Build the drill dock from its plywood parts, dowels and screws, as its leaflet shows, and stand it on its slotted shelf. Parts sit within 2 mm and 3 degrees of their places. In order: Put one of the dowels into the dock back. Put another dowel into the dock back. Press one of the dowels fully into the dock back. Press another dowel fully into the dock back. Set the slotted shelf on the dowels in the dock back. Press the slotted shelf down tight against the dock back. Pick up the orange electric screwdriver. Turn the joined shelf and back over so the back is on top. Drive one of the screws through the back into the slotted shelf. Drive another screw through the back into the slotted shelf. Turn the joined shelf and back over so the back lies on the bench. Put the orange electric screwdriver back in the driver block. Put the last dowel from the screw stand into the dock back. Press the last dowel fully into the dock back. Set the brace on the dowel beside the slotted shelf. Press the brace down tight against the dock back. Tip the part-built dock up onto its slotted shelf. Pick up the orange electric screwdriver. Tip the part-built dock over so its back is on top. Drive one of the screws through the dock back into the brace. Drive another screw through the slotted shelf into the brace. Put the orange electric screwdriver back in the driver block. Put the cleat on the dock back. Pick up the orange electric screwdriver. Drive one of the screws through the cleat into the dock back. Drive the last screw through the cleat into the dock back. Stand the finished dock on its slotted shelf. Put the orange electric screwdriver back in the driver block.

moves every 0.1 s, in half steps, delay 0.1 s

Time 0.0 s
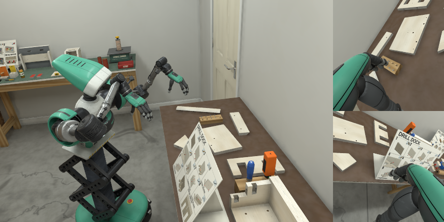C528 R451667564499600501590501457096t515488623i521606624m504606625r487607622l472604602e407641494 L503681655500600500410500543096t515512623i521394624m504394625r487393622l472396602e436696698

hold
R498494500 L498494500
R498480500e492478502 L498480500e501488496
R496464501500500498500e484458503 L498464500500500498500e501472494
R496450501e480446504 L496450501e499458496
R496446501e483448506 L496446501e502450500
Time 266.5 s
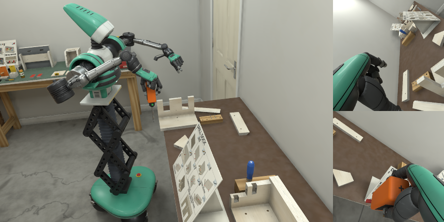C528 R469631557500600500600500493034t503519623i523566625m508570626r490543555l478542551e370610530 L510661703547582468482544588071t515512623i515396624m507456574r490460566l479461559e415617783

L502488522497466514500
L502488524497466514500
L500488524496464517500
L500488524496464517500
L500490524497464514500
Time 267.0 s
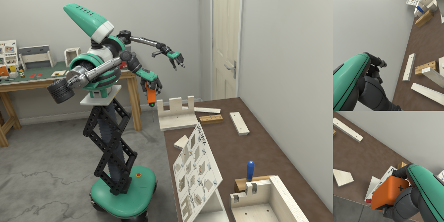C528 R469631557500600500600500493034t503519623i523566625m508570626r490543555l478542551e370610530 L510658710543588480449542575071t515512623i515396624m507456574r490460566l479461559e409613784

Rt509536489 L501490526497464514500
L499490526495464515500
L499490526495464515500
L501490526498464516500
L501490526498464516500
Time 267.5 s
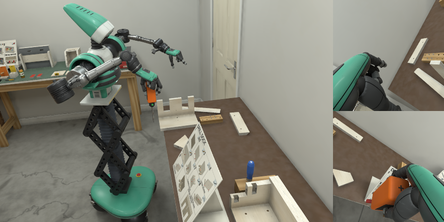C528 R469631557500600500600500493034t502519623i523566625m508571626r490543555l478542551e370610530 L510656717536593490423535552071t515512623i515396624m507456574r490460566l479461559e406611785

L498492524495464515500
L498492524495464515500
L498492524497466514500
L498492524499470514500
L500492520499474512500
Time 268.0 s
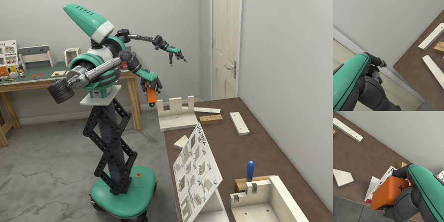C528 R469631557500600500600500493034t502519623i523566625m508571626r490543555l478542551e370610530 L509654724524597497406524522071t515512623i515396624m507456574r490460566l479461559e407611785

L499494514499480508500
L499496508499488506500
hold
L500500502
hold
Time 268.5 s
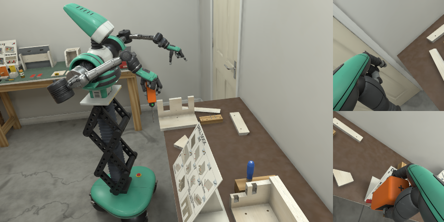C528 R469631557500600500600500493034t502519623i523566625m508571626r490543555l478542551e370610530 L509653727517598499402517507071t515512623i515396624m507456574r490460566l479461559e410613784

hold
hold
L498500500 B500499502
B501495508
B503488519
B505481531
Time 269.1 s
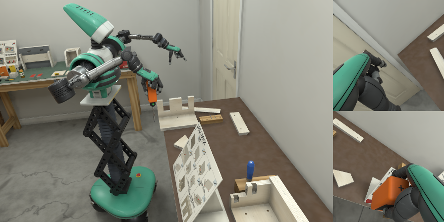C528 R471631558500600499600500494034t502519623i523566625m508571626r490543555l478542551e371610529 L508653729517598499402517506071t515512623i515396624m507456574r490460566l479461559e408613784

B507475542
B509469552
B511464561
B512461567
B513458573
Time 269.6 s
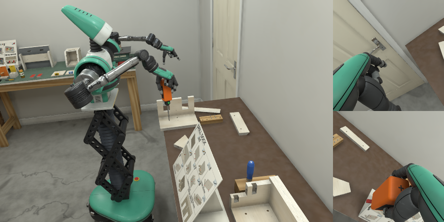C528 R491631559500600500599500513034t502519623i523566625m508571626r490543555l478542551e395610514 L495653733517598502402517487071t515512623i515396624m507456574r490460566l479461559e389612771

B514455577
B514454578
B514454578
B514455576
B514457572
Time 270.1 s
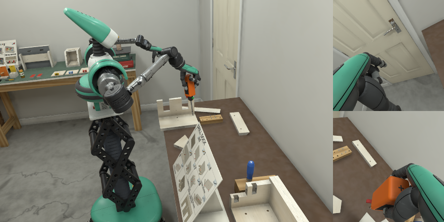C528 R517631567500600500592500538034t502519623i523566625m508571626r490543555l478542551e441610499 L476653737516598507409517462071t515512623i515396624m507456574r490460566l479461559e362612743

B512461567
B510465560
B509470551
B507476541
B504483530
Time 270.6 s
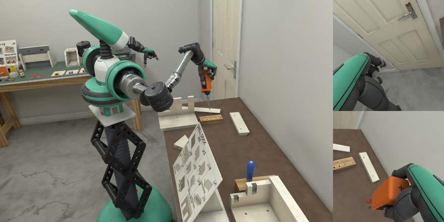C528 R541631582500600500580500560034t502519623i523566625m508571626r490543555l478542551e481610496 L459653736514598511421517441071t515512623i515396624m507456574r490460566l479461559e347612715

Rt509535490 B502489518
B501495507
hold
hold
hold
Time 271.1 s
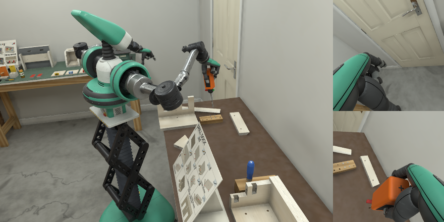C528 R544631585500600500577500564034t502519623i523566625m508571626r490543555l478542551e491610497 L455653735513598511424517437071t515512623i515396624m507456574r490460566l479461559e344612707

hold
hold
hold
hold
hold
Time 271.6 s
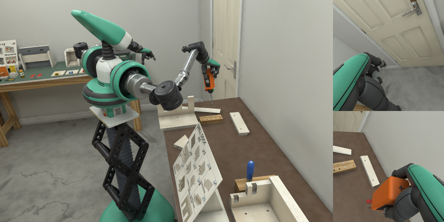C528 R544631585500600500577500564034t502519623i523566625m508571626r490543555l478542551e491610497 L455653735513598511424517437071t515512623i515396624m507456574r490460566l479461559e344612707

hold
hold
hold
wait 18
E498500
E483497
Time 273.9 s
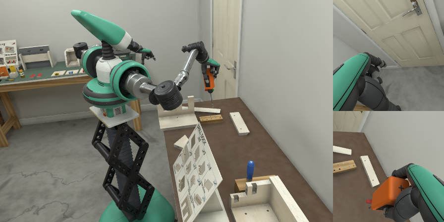C528 R544631585500600500577500564034t502519623i523566625m508571626r490543555l478542551e491610497 L455653735513598511424517437071t515512623i515396624m507456574r490460566l479461559e344612707

E456493
E423487
Rt511535490m498481493 E392481
E367477
E353474
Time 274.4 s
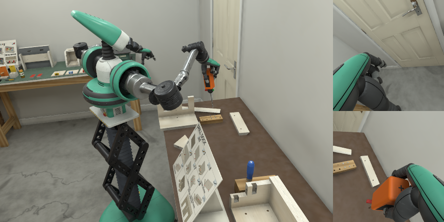C528 R544631585500600500577500564034t502519623i523566625m507571626r490543555l478542551e491610497 L455653735513598511424517437071t515512623i515396624m507456574r490460566l479461559e344612707

E349473
E357475
E375478
E403483
E438489
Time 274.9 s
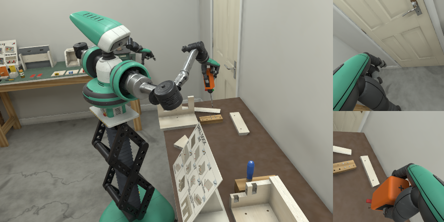C528 R544631585500600500577500564034t503519623i522566625m507570626r490543555l478542551e491610497 L455653735513598511424517437071t515512623i515396624m507456574r490460566l479461559e344612707

hold
hold
hold
hold
hold
Rt509536489i499485495
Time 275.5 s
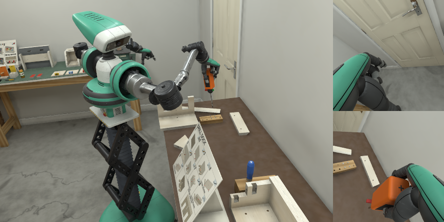C528 R544631585500600500577500564034t503519623i522566625m507570626r490543555l478542551e491610497 L455653735513598511424517437071t515512623i515396624m507456574r490460566l479461559e344612707

hold
hold
hold
hold
R507502481500506500500
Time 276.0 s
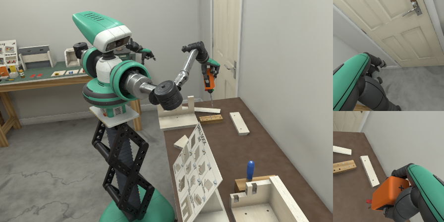C528 R544631585500600500577500564034t502519623i523566625m507571626r490543555l478542551e491610497 L455653735513598511424517437071t515512623i515396624m507456574r490460566l479461559e344612707

R516510460502512499500
R528516438503518501500
R534520422503524501500
R540522413503526501500
R540524410502528499500
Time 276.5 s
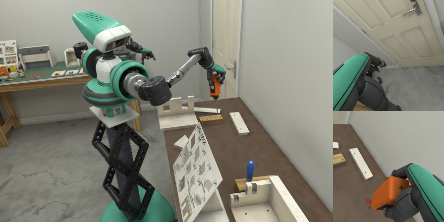C528 R551636571500600502586499551034t502519623i523566625m507571626r490543555l478542551e481602492 L455653735513598511424517437071t515512623i515396624m507456574r490460566l479461559e344612707

R542524409502528499500
R542524409503528498500
R541524407503530498500e474492494
R541524407502530499500
R541526407503528501500
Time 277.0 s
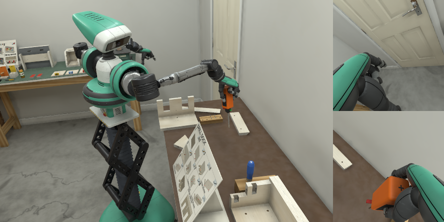C528 R563643546502600505596497526034t502519623i523566625m507571626r490543555l478542551e470596488 L455653735513598511424517437071t515512623i515396624m507456574r490460566l479461559e344612707

R540526410503528501500
R540526410502528499500
R542524409502530499500
R542524409502530499500
R540524410502528499500
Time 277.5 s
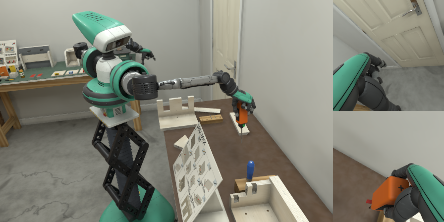C528 R576650522503600508600497499034t502519623i523566625m507571626r490543555l478542551e470596488 L455653735513598511424517437071t515512623i515396624m507456574r490460566l479461559e344613707

R540524410502528499500
R542526409500528500500
R543526410500530500500e533528506
R542524412502530499500
R539528415502528499500
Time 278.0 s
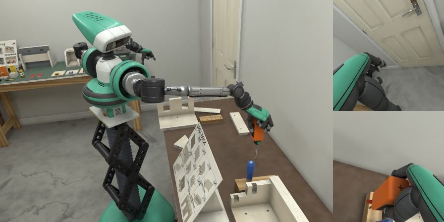C528 R588658497505599509596498473034t502519623i523566625m507571626r490543555l478542551e477600490 L455653735513598511424517437071t515512623i515396624m507456574r490460566l479461559e344613707

R538534424502524499500t511535490m498480492
R528544445502518499500
R517550464499512498500
R508546483499506498500
R501534497
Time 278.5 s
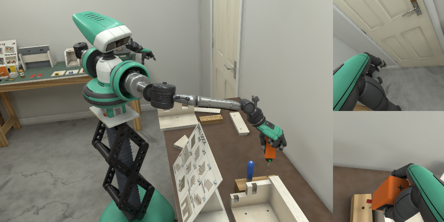C528 R596670481507599510590498456034t502519623i523566625m507571626r490543555l478542551e486608493 L455653735513598511424517437071t515512623i515396624m507456574r490460566l479461559e344613707

R499518503
hold
R498496501
hold
hold
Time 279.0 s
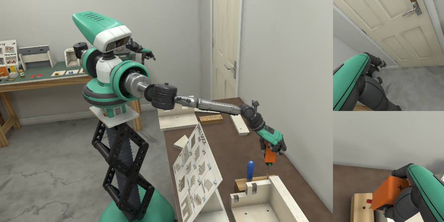C528 R596674481507599510590498456034t502519623i523566625m507571626r490543555l478542551e487610494 L455653735513598511424517437071t515512623i515396624m507456574r490460566l479461559e344613707

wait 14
R500502500503500501500
R503504501506500498500
R503506501508500497500
R503506501507500500500
R501504502507500500500
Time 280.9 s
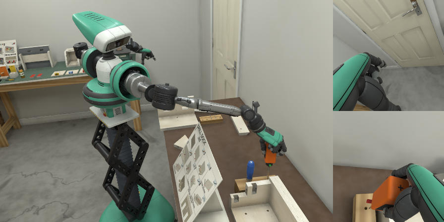C528 R596675481508599514590499456034t502519623i523566625m506571626r490543555l478542551e488610494 L455653735513598511424517437071t515512623i515396624m507456574r490460566l479461559e344613707

R501504502506500498500
hold
hold
hold
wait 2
R497496502
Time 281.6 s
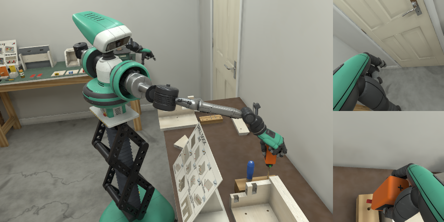C528 R597676481509598518590500456034t502519623i523566625m506571626r490543555l478542551e488611495 L455653735513598511424517437071t515512623i515396624m507456574r490460566l479461559e344613707

hold
hold
R498498501
hold
hold
hold
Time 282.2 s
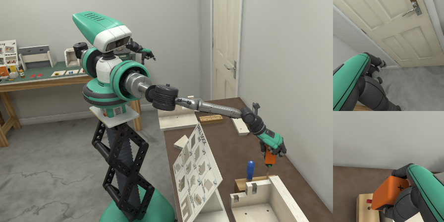C528 R596676482509598518590500456034t502519623i523566625m506571626r490543555l478542551e488611494 L455653735513598511424517437071t515512623i515396624m507456574r490460566l479461559e344613707

hold
hold
Rt509535490m499481492
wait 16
R500502500
R501508502
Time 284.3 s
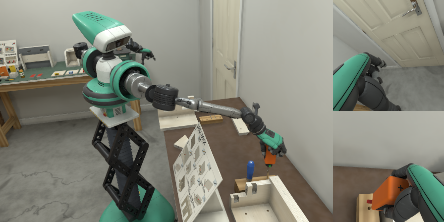C528 R596677482509598518590500456034t502519623i523566625m507571626r490543555l478542551e488611494 L455653735513598511424517437071t515512623i515396624m507456574r490460566l479461559e344613707

R501520502
R500528500
R497536499
R497542499
R498542501
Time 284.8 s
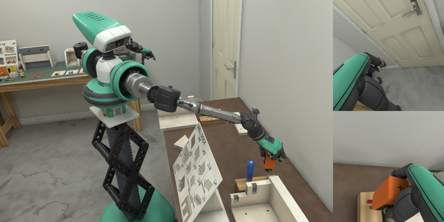C528 R597685482509598518590500456034t502519623i523566625m507571626r490543555l478542551e490613495 L455653735513598511424517437071t515512623i515396624m507456574r490460566l479461559e344613707

R500538500
R498528501
R497516499t511535490i497484495
R498506501
hold
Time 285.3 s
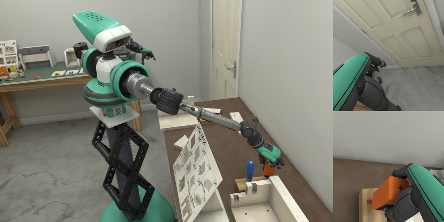C528 R597693482509598518590500456034t502519623i523566625m507571626r490543555l478542551e492617497 L455653735513598511424517437071t515512623i515396624m507456574r490460566l479461559e344613707

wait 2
R500500500t509530493i499486496m500483494
Rt503513499i500494499m500493498
Rt500499500i500501500m499500500
Rm499501500
Rt500499500i499502500m500502500
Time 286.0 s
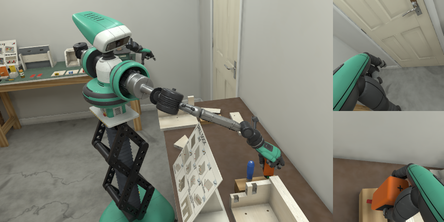C528 R597693482509598518590500456037t502517623i523567625m507572626r490543555l478542551e492617497 L455653735513598511424517437071t515512623i515396624m507456574r490460566l479461559e344613707

Rt500499500i499502500m500502500
Rt501497500i500505500m500504500r500500501
Rt507494500i501511500m500509499r500499502l500499501
Rt510490501i501515500m500513499r500498506l500498503
Rt509488501i501518500m500516500r500499504l500499505
Rt506491501m500510500r500499506l501499503
